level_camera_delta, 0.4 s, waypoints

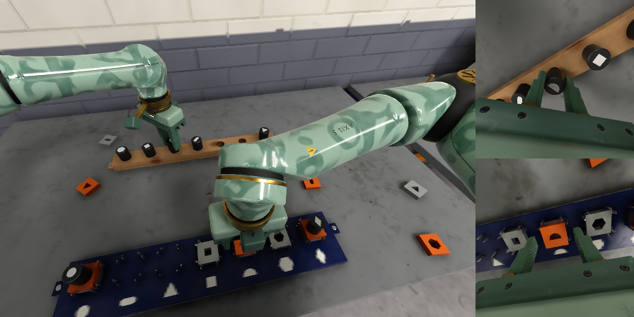R 13 384 129, -1 100 1, 98 1 20, 60. L -186 383 393, 1 100 0, -84 1 54, 29. Base. Head 0 49. Camera 441, 0 75 66, 100 0 0

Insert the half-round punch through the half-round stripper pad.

R558458515500502500500 L521449472500523501492 B500500500 E501500
